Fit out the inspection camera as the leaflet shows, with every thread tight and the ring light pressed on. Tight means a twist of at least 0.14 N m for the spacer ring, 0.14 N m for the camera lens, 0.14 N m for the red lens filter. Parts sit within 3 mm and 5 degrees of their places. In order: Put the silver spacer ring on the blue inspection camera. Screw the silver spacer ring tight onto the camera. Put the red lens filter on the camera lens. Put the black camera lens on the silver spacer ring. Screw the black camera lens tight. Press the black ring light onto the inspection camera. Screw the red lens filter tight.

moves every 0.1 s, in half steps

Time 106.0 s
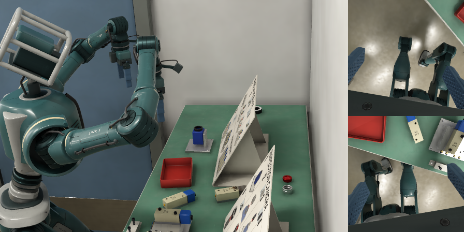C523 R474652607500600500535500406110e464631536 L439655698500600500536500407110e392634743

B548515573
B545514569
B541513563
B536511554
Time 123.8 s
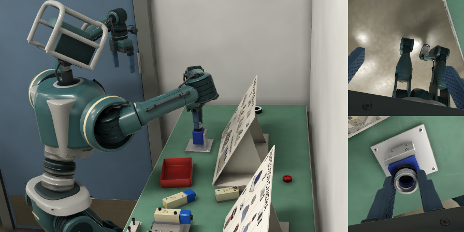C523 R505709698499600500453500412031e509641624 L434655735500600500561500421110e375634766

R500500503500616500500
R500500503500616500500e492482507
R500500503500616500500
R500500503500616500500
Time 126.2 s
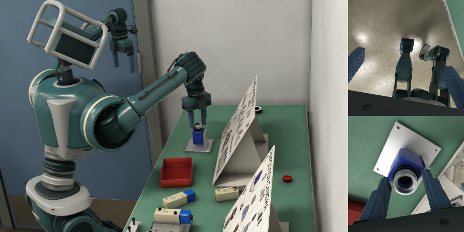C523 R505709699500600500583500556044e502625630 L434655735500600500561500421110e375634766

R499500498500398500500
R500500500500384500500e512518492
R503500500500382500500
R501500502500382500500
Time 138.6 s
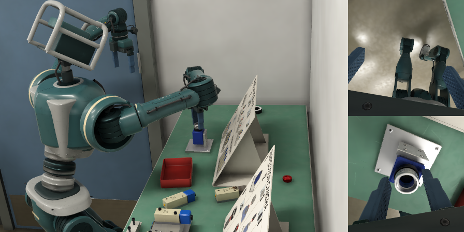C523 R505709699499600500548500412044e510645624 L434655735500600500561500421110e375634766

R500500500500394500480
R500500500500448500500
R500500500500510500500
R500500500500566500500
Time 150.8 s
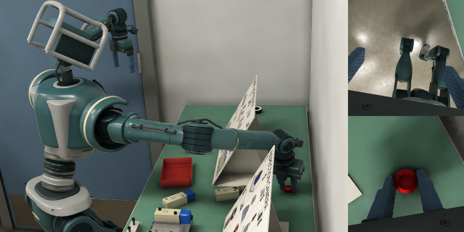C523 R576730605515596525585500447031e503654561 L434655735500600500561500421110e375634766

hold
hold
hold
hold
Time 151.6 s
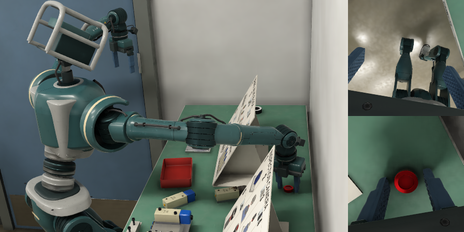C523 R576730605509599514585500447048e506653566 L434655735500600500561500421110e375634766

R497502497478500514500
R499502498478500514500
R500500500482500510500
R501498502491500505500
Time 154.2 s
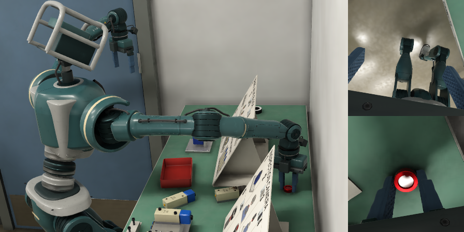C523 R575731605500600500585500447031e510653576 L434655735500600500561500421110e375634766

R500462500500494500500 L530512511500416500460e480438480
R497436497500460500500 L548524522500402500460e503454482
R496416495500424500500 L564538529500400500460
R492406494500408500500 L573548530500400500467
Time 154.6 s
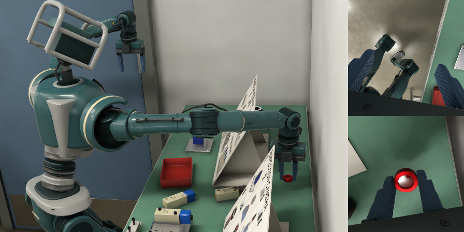C523 R575717604500600500597500475031e508648573 L444660739499600500598501479081e376626762

R487404488500406500500 L572550528502402499500e546500492
R483406483498406501500 L572550528502402499500
R480408483498406501500 L570550529502402499500
R477410485498404501500 L566546528502400499500e548504485
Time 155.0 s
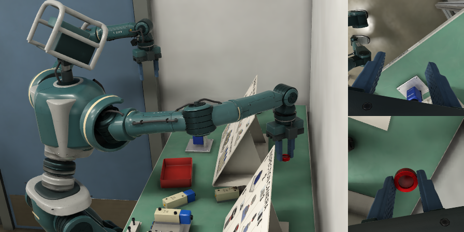C523 R572696601500600500589500546031e505643567 L460671746499600500585501552057e388626760

R473412484500406500500 L556536523500402497500
R467410486501406502500 L540524516500402497500
R462412490500406503500 L525516510500408500500
R456414501498404501500 L512506505500444500500
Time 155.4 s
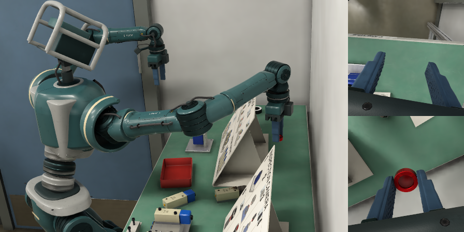C523 R565676598500600500536500593031e501640562 L469677749499600500528500596057e395627758

R451420513500404500500 L503502503502482499500
R447428530500406500500e490478495 L500500500502498499500
R446438544500406500500 L499500498500500500500
R445452558498404501500
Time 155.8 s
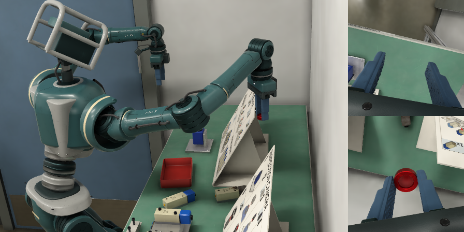C523 R553660604501600500464500593031e499635561 L469677750500600500520500598057e395626758

R445470568500408503500
R447490577501406502500
R453510580501406502500e507488520
R458530581501406502500
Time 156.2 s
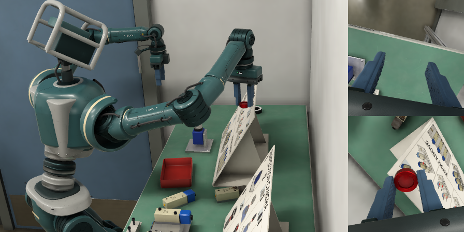C523 R542657621500600500411500546031e501632565 L469677749500600500520500598057e395626758

R464542578500406500500
R469552574500406500500
R473558570501406502500e515504529
R478556561501406502500
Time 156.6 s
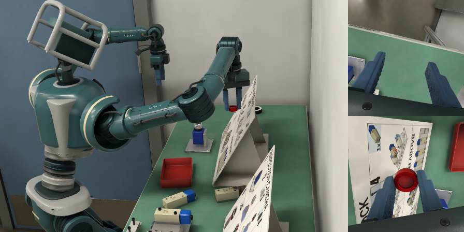C523 R534668637500600499403500476031e504633571 L469677750500600500520500598057e395626758

R482550550501406502500
R489538533501406502500
R494524518503412500500
R498512507502446499500
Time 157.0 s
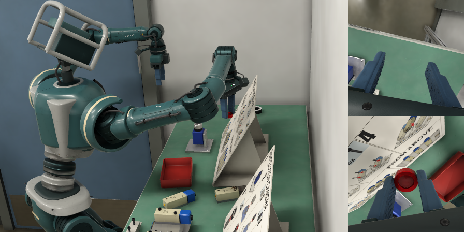C523 R531677645500600500442500419031e507636575 L469677750500600500520500598057e395627758

R498504501500482500500 L500500500
R500500500
hold
B500500499
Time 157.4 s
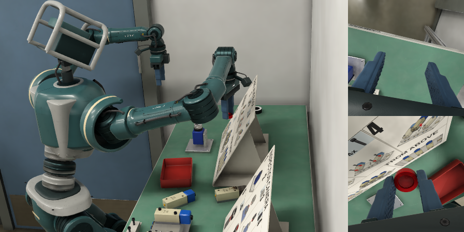C523 R531677645499600500449500414031e507637576 L469677750500600500520500598057e395627757

B501502495
B503505486
B505509475
B507513465
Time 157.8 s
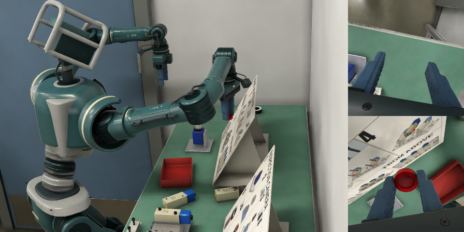C523 R531677642500600500445500416031e504636573 L474677749500600500524500597057e400627760

B510517456
B512519448
B513522440
B515524434
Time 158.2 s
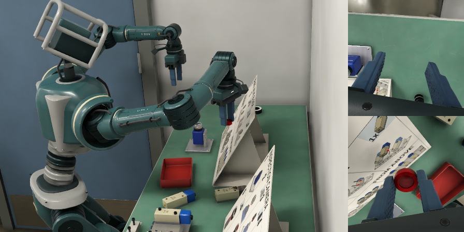C523 R529677630500600500433500426031e491636566 L489677744500600500539500592057e418627767

B516526430
B517527425
B517527424
B518528422
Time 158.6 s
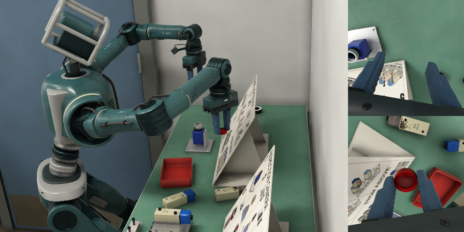C523 R522677613500600500418500443031e471636560 L509677733500600500559500581057e445627771

B518528422
B518527425
B517526427
B515524432
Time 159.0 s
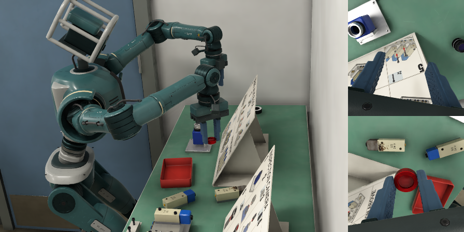C523 R512677598500600500407500464031e450637558 L528677718500600500576500565057e474627770

B514522438
B512520445
B510518452
B508514461
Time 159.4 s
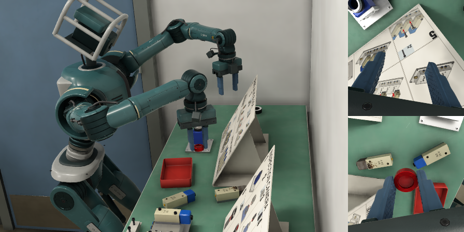C523 R502677588500600501402500481031e434637559 L538678704500600501586500551057e495627764

B507511471
B505507480
B502504490
hold
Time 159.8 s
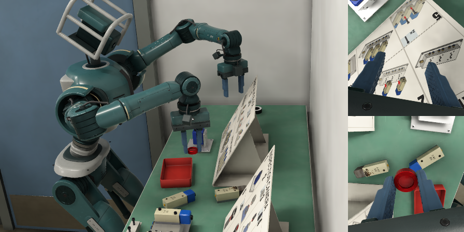C523 R498677585500600500401500487031e428636561 L542678698500600501589500545057e502627761

hold
hold
hold
hold
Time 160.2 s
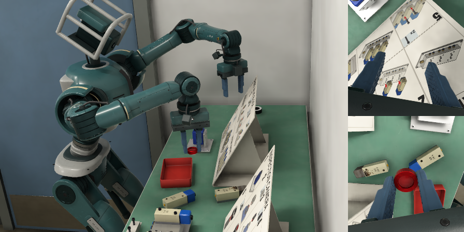C523 R498677585500600500401500487031e428636561 L542677698500600500589500545057e502627761

L503500516500490500500
L509502535500478500500
L517504559500474500500
L522508578500476500500
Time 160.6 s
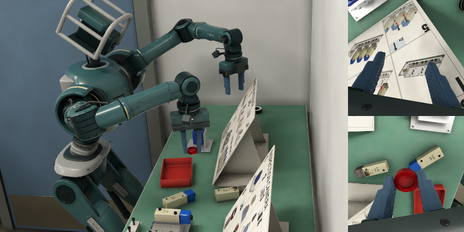C523 R498677585500600501401500487031e428636561 L544678708500600500581500558057e501627767

L523516588500476500500
L523524588500476500500
L525536581500476500500
L525544576500476500500e486520539
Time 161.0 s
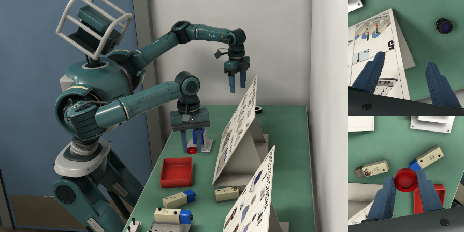C523 R498677585500600500401500487031e428636561 L550685726500600500569500572057e497632779

L524554571500474500500
L523562564500474500500
L521570556502476499500
L522574547502476499500
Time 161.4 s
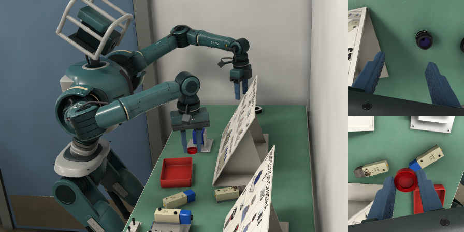C523 R498677585500600500401500487031e428637561 L555699740500600500554500584057e495638785

L520570541500474500500
L516558534500476500500
L512538526500486500500
L508522519
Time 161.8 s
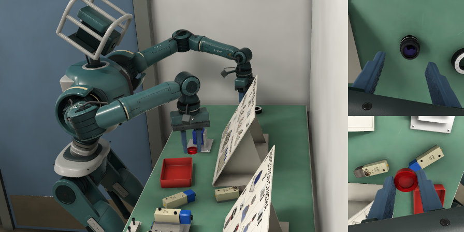C523 R498677585500600500401500487031e428637561 L558710747499600500542500591057e496643787

L505508509
hold
hold
hold
hold
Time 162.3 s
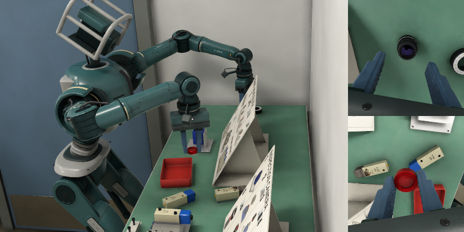C523 R498677585500600500401500487031e428637561 L558711748500600500542500591057e496644787

L500516500
L501534502
L500550503e506510495
L500558503
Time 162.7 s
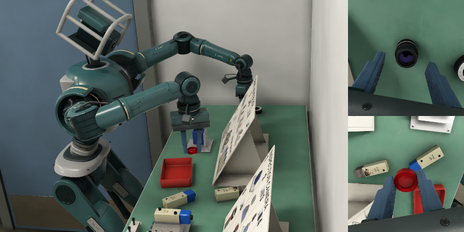C523 R498677585500600500401500487031e428637561 L558719748500600500542500591057e496646787

L500554500
L500548500
L500534500
L500520500
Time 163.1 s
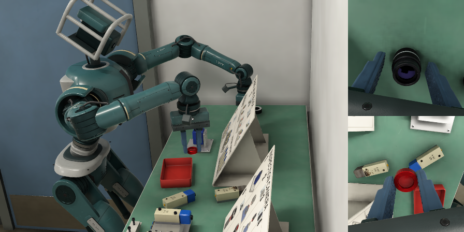C523 R498677585500600500401500487031e428637561 L558728748499600500542500591057e498650785

L500508500
hold
hold
L500500500502500499472
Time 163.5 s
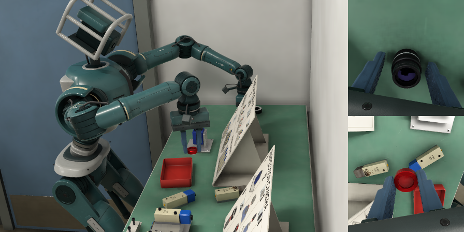C523 R498677585500600500401500487031e428637561 L558729748500600500542500591057e498650785

hold
L500500500
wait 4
L500500500500500500490
hold
hold
hold
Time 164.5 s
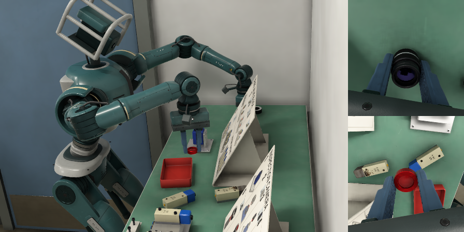C523 R498677585500600500401500487031e428637561 L559729748500600501542499591036e498650785

hold
L500482500
L499462498498496501500
L493436492498476501500
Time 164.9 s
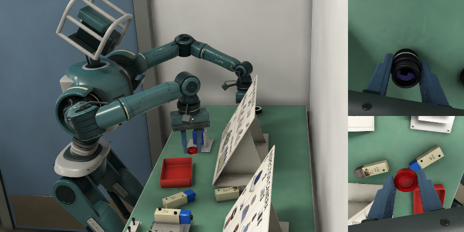C523 R498677585500600500401500487031e428637561 L558723748500600500539500592036e497649786

L484416485500454500500
L470412471500444500500
L454422458501442502500
L444436450501444502500
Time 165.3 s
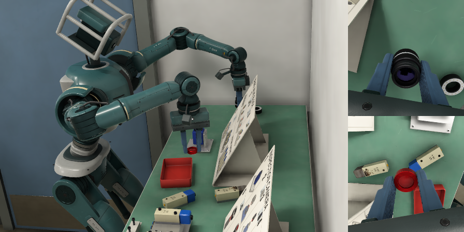C523 R498677585500600500401500487031e428637561 L550705740500600500497500600036e494641788

L439446444500444500500e489462499
L435456440498442501500
L431462435498442501500
L427470433500442503500
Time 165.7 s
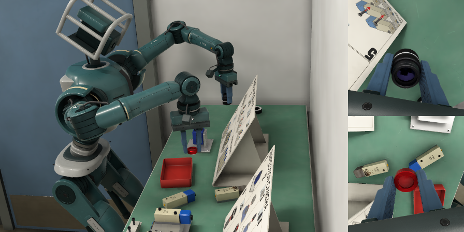C523 R498677585500600500401500487031e428637561 L535696727500600500455500589036e492634788

L427476433501442502500
L427482433500442500500
L426490432498442501500e505464469
L426500432498442501500
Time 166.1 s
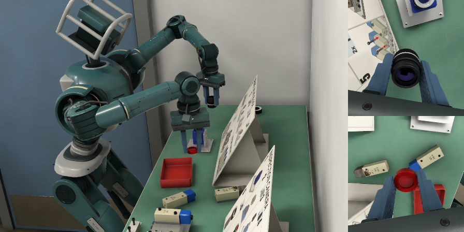C523 R498677585500600500401500487031e428636561 L519693712500600500421500562036e493626782

L428510435498444501500
L436522441498442501500
L450530451500446500500
L467528468500466500500
